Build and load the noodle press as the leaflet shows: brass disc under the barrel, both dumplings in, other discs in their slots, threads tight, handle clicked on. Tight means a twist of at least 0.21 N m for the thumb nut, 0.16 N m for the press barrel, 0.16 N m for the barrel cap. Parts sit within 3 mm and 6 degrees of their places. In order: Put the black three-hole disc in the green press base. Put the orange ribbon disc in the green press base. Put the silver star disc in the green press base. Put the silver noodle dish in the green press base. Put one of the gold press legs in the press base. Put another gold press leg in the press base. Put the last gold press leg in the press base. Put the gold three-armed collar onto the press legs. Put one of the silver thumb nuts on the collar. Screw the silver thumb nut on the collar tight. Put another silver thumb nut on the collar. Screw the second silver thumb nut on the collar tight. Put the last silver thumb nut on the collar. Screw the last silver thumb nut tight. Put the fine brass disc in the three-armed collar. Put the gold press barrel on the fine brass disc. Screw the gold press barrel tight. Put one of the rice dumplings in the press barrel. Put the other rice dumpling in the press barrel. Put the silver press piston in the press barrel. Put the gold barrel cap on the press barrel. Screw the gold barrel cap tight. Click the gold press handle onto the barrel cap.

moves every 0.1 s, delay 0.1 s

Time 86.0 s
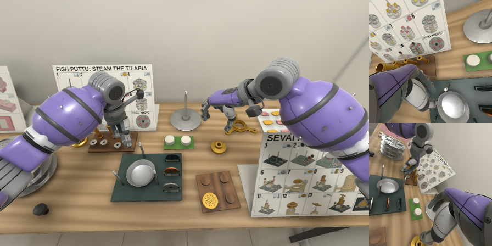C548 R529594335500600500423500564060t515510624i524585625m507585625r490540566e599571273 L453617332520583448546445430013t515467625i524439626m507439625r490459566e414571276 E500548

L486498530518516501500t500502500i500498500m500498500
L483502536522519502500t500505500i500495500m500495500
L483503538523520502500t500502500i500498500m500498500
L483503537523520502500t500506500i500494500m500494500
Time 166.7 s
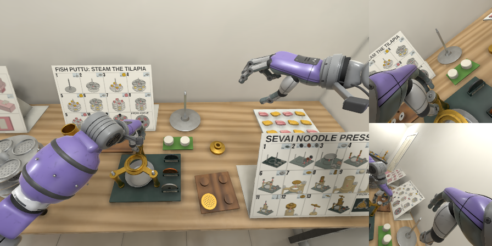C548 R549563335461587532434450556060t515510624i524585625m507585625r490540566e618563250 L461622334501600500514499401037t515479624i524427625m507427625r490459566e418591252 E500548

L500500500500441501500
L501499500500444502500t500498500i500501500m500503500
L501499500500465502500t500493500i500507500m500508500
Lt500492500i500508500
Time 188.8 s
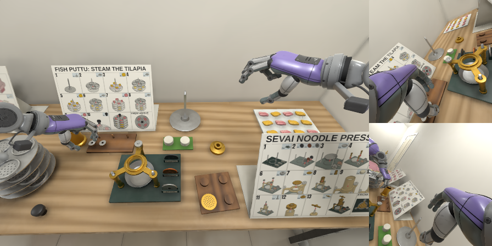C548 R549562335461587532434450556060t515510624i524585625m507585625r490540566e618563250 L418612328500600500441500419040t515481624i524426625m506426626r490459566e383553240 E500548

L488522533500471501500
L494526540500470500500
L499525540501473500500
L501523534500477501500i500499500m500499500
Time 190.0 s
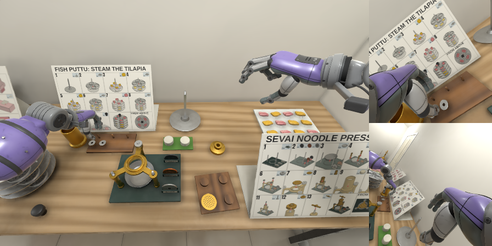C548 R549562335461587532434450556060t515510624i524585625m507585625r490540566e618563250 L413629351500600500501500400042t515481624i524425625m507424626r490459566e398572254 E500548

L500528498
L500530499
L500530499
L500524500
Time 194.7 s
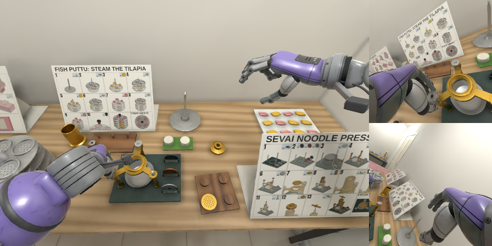C548 R549562335461587532434450556060t515510624i524585625m507585625r490540566e618563249 L445616305500600500551500414020t515474624i524438625m506440625r490457556e401583235 E500548

L499504501
L499506501
L499506501
L499506501
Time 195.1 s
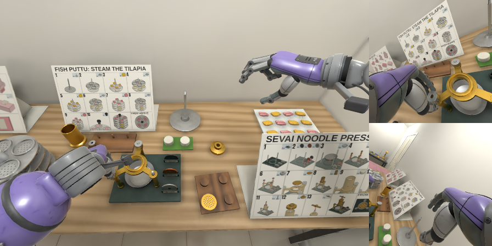C548 R549562335461587532434450556060t515510624i524585625m507585625r490540566e618563249 L445618305500600500551500414020t515474624i524438625m506440625r490457556e401583235 E500548

L499506500
L500507500
L500505500
L500505500
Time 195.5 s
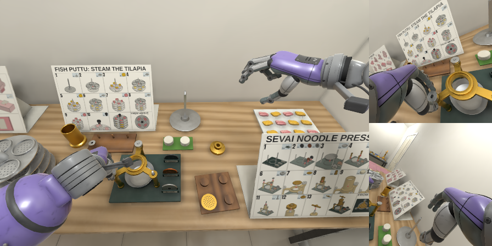C548 R549562335461587532434450556060t515510624i524585625m507585625r490540566e618563249 L445620305500600500551500414020t514474624i524438625m506440625r490457556e401583234 E500548

L500506500
hold
L500499500
hold
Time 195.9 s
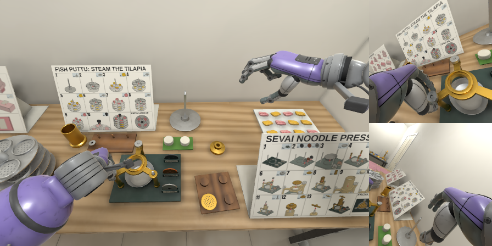C548 R549562335461587532434450556060t515510624i524585625m507585625r490540566e618563250 L445622306500600500551500414020t514474624i524439625m506441625r490457556e401584234 E500548

hold
hold
hold
hold
L501500500500521500500
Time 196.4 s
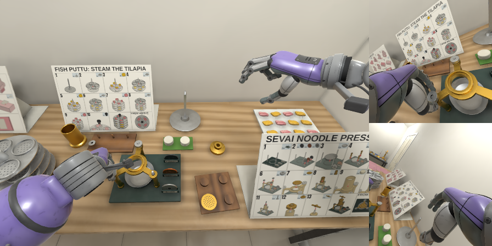C548 R549562335461587532434450556060t515510624i524585625m507585625r490540566e618563249 L445621305500600500551500414020t514474624i524438625m506441625r490457556e401583234 E500548

L501500500500543500500
L500500500500554500500t502488497i498507498m501505498r500499499
L500501499499555499500t501487497i498508498
L500501499499551499500t500486497
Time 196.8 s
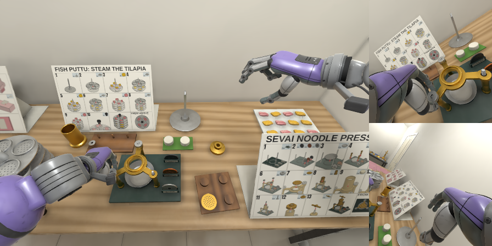C548 R549562335461587532434450556060t515510624i524585625m507585625r490540566e619563250 L445622306499600500504500400020t515474624i524438625m506441625r490457556e389569231 E500548

L501501498499549499500e482453513
L500501498500544499500t500487497
L498501499500540499500t501488497i499508497e496479515
L498501499500537500500t501490498m500506498
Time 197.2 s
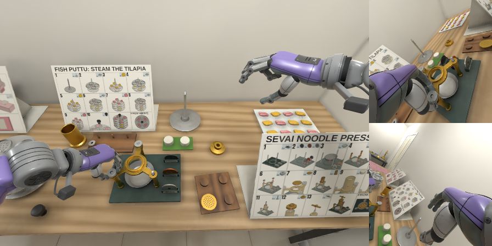C548 R549562335461587532434450556060t515510624i524585625m507585625r490540566e618563249 L445622306499600500439499421020t515473624i524437626m507439626r490457556e381550235 E500548

L498501499499540500500i499508498
L499501499499543500500t499490497i498511497m499507497
L499501499499547500500
L498501499499551500500i498509497m500506497
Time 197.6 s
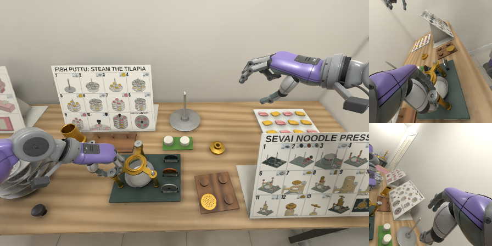C548 R549563335461587532434450556060t515510624i524585625m507585625r490540566e618563250 L445622306499600500406499466020t516473624i524436626m507439626r490457556e383551242 E500548

L498501499499554500500t499489498i498511497m500508497
L497501500499554500500t500486497i498513496m500510496
L497501500499554501500t500484496i498514496
L497501500500555501500t500486496i498512496m500509496
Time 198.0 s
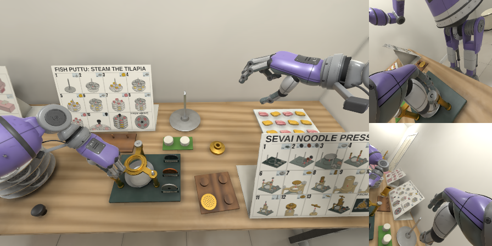C548 R549562335461587532434450556060t515510624i524585625m507585625r490540566e618563250 L445622306501600500407501538020t515472624i524436626m506439626r490457556e391561255 E500548

L497501500500555502500t501488497i498511497m500508497e525504536
L497501501500555502500t501490497i498510497e523495536
L497501501500545502500t502491498i498509497m499507497e516489529
L496501502500525501500
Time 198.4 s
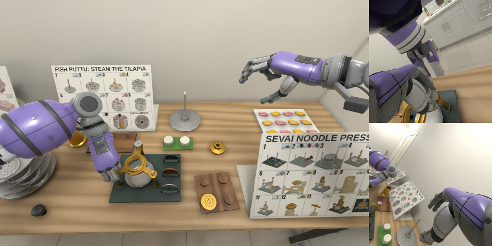C548 R549562335461587532434450556060t515510624i524585625m507585625r490540566e618563250 L446622305501600500461500592020t514472624i525437626m507438626r490457556e401562270 E500548

Li498511497
Lt502488497m500509496
Lt502487497i498512496m500510496
L499500501500500500500t503487497
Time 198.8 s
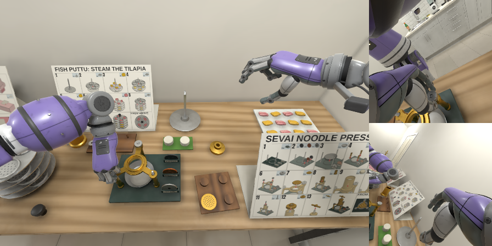C548 R549562335461586532434450556060t515510624i524585625m507585625r490540566e618563250 L446622305501600500482500598020t514473624i524437626m506438626r490457556e403561274 E500548

hold
hold
hold
L500500500500500500500
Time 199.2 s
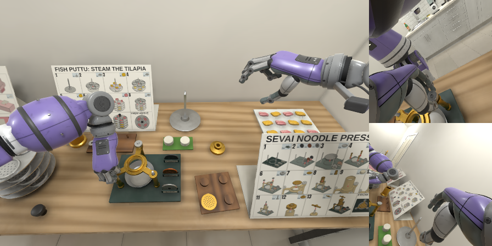C548 R549562335461587532434450556060t515510624i524585625m507585625r490540566e618563250 L446622305501600500482500598020t514473624i524438626m506439625r490457556e403561273 E500548

hold
hold
hold
L500500500
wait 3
L498500502500499501500t503487497i498509497m500507497
L497501503500499502500t501495499i499504499m500503499e500495503
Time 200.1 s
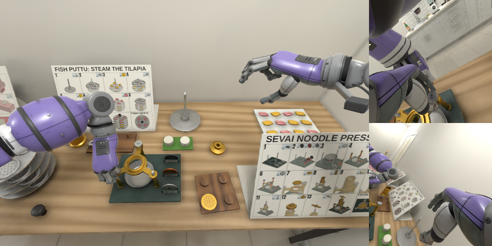C548 R549562335461587532434450556060t515510624i524585625m507585625r490540566e618563249 L446622305501600500482500598020t514474625i524438625m506440625r490457556e403561273 E500548

L498501502t500501500i500499500m500500499e499493504
L500500501500495501500t500502500m500499500e497494501
L500501500500475500500t500502500i500499500m500499500
L500501500500455500500t500503500i500498500m500499500
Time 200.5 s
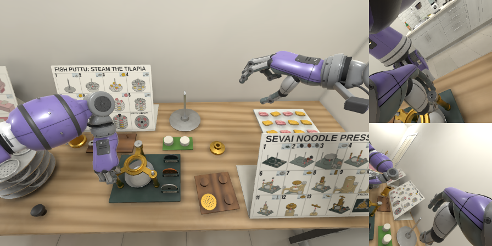C548 R549562335461587532434450556060t515510624i524585625m507585625r490540566e618563249 L446621305499600500476500597024t514475625i525436626m506437625r490457556e401558273 E500548

L499500500500444500500t501504500i500496500m500496500
L500500500501443500500t501506500i499492500m500489500r500502504
L500500500501441500500t501503500m500490500r500501505
L500500500501440499500m500495500r500501505
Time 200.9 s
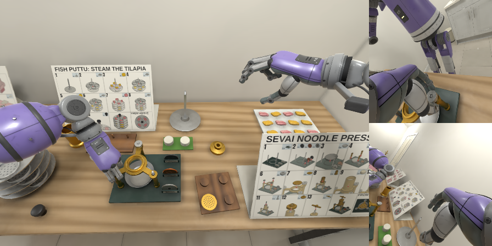C548 R549562335461587532434450556060t515510624i524585625m507585625r490540566e618563249 L446622305498600500415499552036t515480625i524429626m506429626r490458558e390556258 E500548

L499499500501440499500t500499500r500501505
L499499499501444499500r500501505
L500499499501450499500r500501504
L501500499501459499500
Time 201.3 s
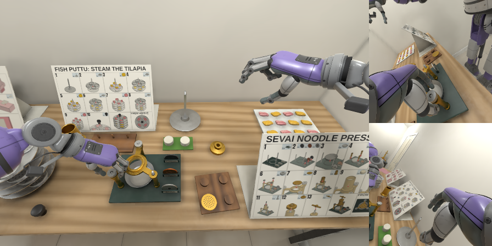C548 R549562335461586532434450556060t515510624i524585625m507585625r490540566e618563249 L445622305498600500402498480038t515480624i524427626m506427626r490459564e383550246 E500548

L502500499500463499500
L502499499500464499500
L501499500501464499500e500507487
L501500500501464500500e503519485
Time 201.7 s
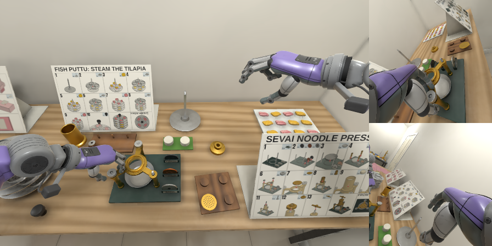C548 R549562335461587532434450556060t515510624i524585625m507585625r490540566e618563249 L446622305499600499428498431038t515480624i524427626m506427626r490459566e381546239 E500548

L500501500500458500500
L500500501501449500500
L500499502501444501500
L499499501501442501500
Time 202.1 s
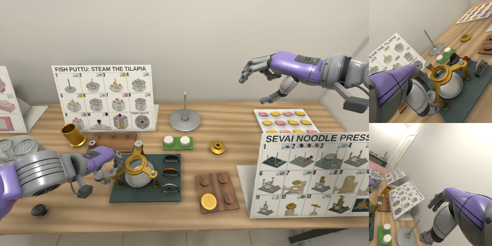C548 R549562335461587532434450556060t515510624i524585625m507585625r490540566e618563250 L446622305500600499480499402038t515480624i524427626m506427626r490459566e383556235 E500548

L499500501501441501500
L500501500500441501500t500499500i500502500m500501500
L501500499499457501500t500493500i500506500m500507500
L502500499499480501500t500489500i500506500m500511500
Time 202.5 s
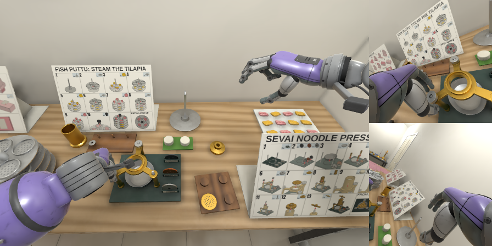C548 R549562335461587532434450556060t515510624i524585625m507585625r490540566e618563250 L445622306501600501560500420037t515479624i524427626m506427626r490459566e401582239 E500548

L501501499499496501500t500495500i500507500m500506500
L500501499t500495500i500506500m500501500
L500501500499516501500t501492497i499505498m500506497
L500501500500538501500t502479493i498510496m499512495r500500497
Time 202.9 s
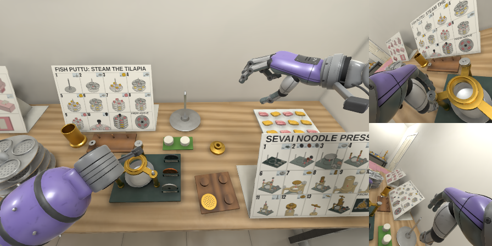C548 R549562335461587532434450556060t515510624i524585625m507585625r490540566e618563250 L446622305500600500572500430023t515472625i524435626m506434626r490460566e404585240 E500548

L500501500500553500500t502476491i498511496m499513495
L500500499500558499500t503471489i499512496m499514494r500500497
L500500499499558499500t503467486i498515495m500516493r500500497
L500500500499558499500t502466484i498516494m500517492
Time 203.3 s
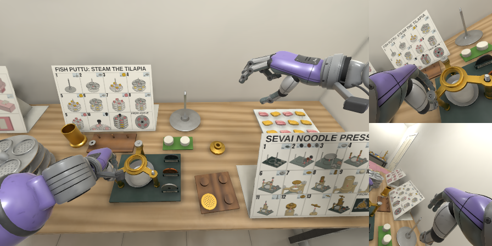C548 R549562335461586532434450556060t515510624i524585625m507585625r490540566e618563250 L446622305499600500516500401019t516470624i524436625m505436625r490459563e390569235 E500548

L501500500499551499500t501468486i497515495m500516493r500500497e482453507
L501500500500544498500t501469487i498514495m500515493r500499497e490465512
L500500501500537498500t501471488i498513496
L500500501500534499500t501474490i498511497m501513495r500499498e499489512
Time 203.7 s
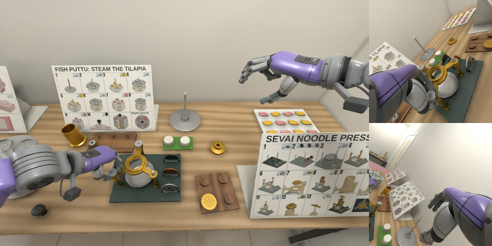C548 R549562335461587532434450556060t515510624i524585625m507585625r490540566e619563250 L446622305499600499439499420018t516470624i524437625m505436625r490459558e381547238 E500548

L500500501500534500500t500476491i498510497m501512495r500499498
L500500501500536500500t500478492i498509497m500511496
L501500501500539499500t499480493i499508497m500510496r500499499
L501500501499545499500t499481493
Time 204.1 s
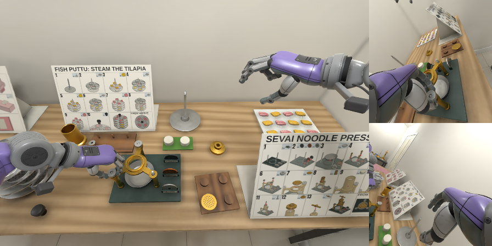C548 R549562335461587532434450556060t515510624i524585625m507585625r490540566e618563250 L445622305499600500412499453019t516470624i524436625m506436625r490458556e381547242 E500548

L501500501499553500500t499480493
L502500501499558500500t499476491i498510497m500512495
L502500501499558500500t500473490i498511497m499513495
L502500500499559500500e528515543
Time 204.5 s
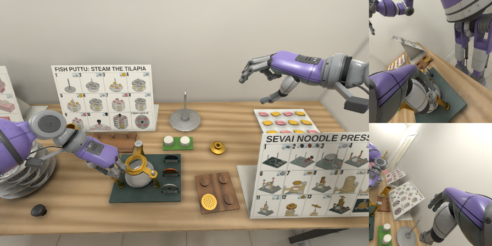C548 R549562335462587532434450556060t515510624i524585625m507585625r490540566e619563249 L445622305500600500403500523019t516471624i524437625m506436625r490457556e388555253 E500548

L502500500500560500500e529506543
L502500500500559501500m500512495
L503500500500555501500t499474490
L503500500499536501500t499475491i498510497m500511495
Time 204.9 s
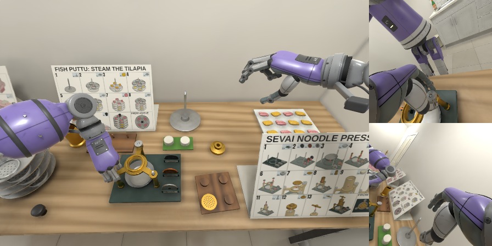C548 R549562335462587532434450556060t515510624i524585625m507585625r490540566e619563249 L445622305501600501451500587019t516471624i524437625m505436625r490457556e398559269 E500548

L502500500499514501500
Lt498476492i498509497
hold
L500500500500500500500t498477492
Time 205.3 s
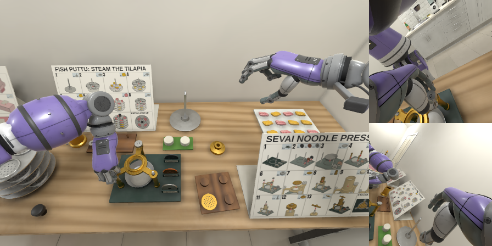C548 R549562335461587532434450556060t515510624i524585625m507585625r490540566e619563250 L445622305500600500481500598019t516471624i524437625m505436625r490457556e403560274 E500548

hold
L501500500
hold
L500500500
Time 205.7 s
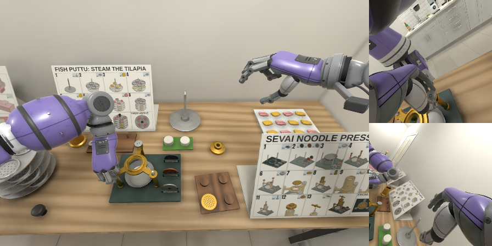C548 R549562335461587532434450556060t515510624i524585625m507585625r490540566e618563250 L445622305501600500481500598019t515470624i524437625m505436625r490457556e403560274 E500548

hold
hold
hold
Lt500478492
L502500499t500489497i499504499m500506498
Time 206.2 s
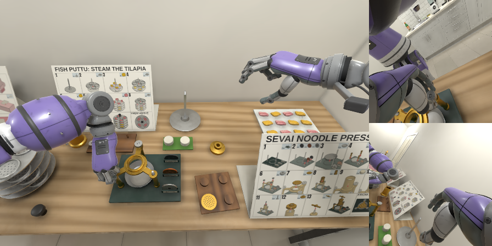C548 R549562335461587532434450556060t515510624i524585625m507585625r490540566e618563250 L445622305500600500481500598019t514470624i524437625m505435625r490457556e403560274 E500548

L503500499500499501500t500501500i500499500m500501500
L503500499m500499500
L502500499500495500500t499501500i500498500m500498500
L501500500500476500500t499501500i500498500m500497500
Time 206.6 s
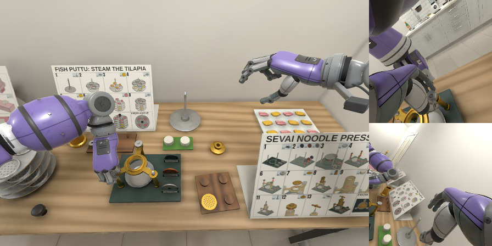C548 R549562335461587532434450556060t515510624i524585625m507585625r490540566e618563249 L446622305500600500479500598024t515474624i525435625m505434625r490457556e402560274 E500548

L500500500500455500500t499502500i500497500m500496500
L499500500500444500500t500506500i500493500m500494500r500502504
L499500499500442500500t501507500r500501505e471490463
L499500500501441500500t501504500i499496500m501497500r500501505
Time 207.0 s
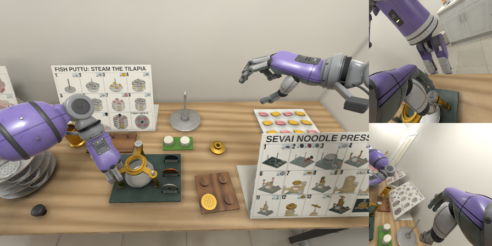C548 R549562335461587532434450556060t515510624i524585625m507585625r490540566e618563250 L446622305499600500420499560036t514479624i525428625m505428625r490459559e393558262 E500548

L499499500501441500500r500501505
L499500500501442499500t500499500r500501505
L499500500501442499500
L499500500501450499500
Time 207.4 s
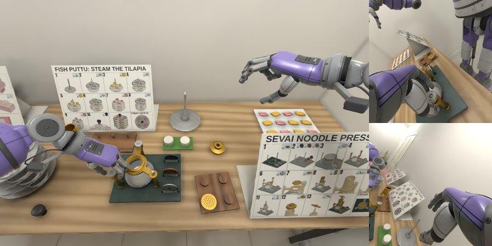C548 R549562335461587532434450556060t515510624i524585625m507585625r490540566e618563250 L445622305498600499402498480038t515480624i524427625m506427625r490460565e383551246 E500548

L500499500501459499500
L501499500501463499500
L501500499500464499500
L501500499500464500500e499507487
